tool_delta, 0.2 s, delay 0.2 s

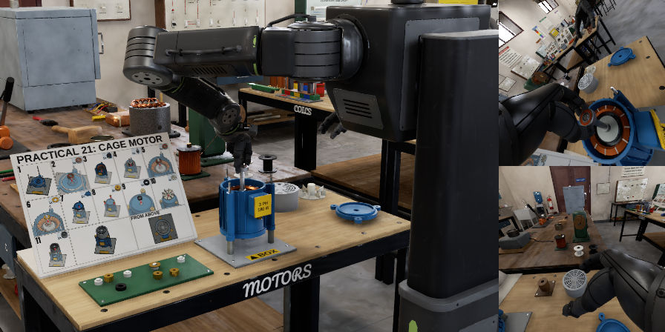R 217 396 1753, -67 72 -18, -26 1 97, 66, tips 13 0 105, 19 79 106, 6 79 105, -8 34 55, -18 33 50. L -23 437 1557, -1 99 10, -35 9 -93, 25, tips 13 -19 104, 20 -57 105, 5 -56 105, -9 -36 47, -18 -35 42. Base. Camera 1412, 0 27 96, 100 1 0

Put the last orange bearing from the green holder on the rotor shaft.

R500500500500500500501t500500500i500500500m500500500r500500500l500500499 L501502512500500500485t501489498i499507498m500503499r500500500l500500500 B500500500
